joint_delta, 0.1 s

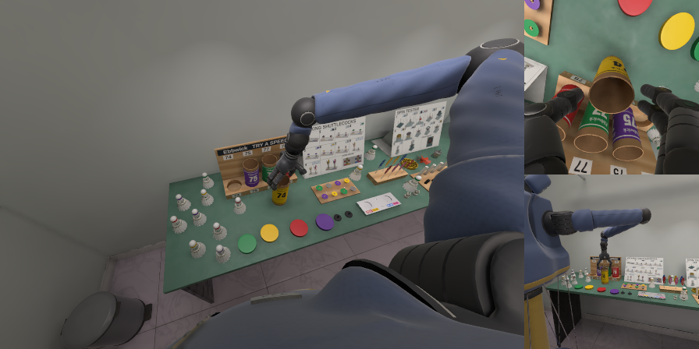R joints 103 55 -118 129 -66 -12 48, 612 -280 181, 16 7 -98, -38 93 0, 96, tips 0 -60 177, 15 58 178, -15 58 178. Torso joints 782. Base. Camera 131 -31 815, 63 -20 -75, -30 -95 0

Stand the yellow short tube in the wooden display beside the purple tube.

R491500498496507491494501t500500500i500500500m500500500 T501
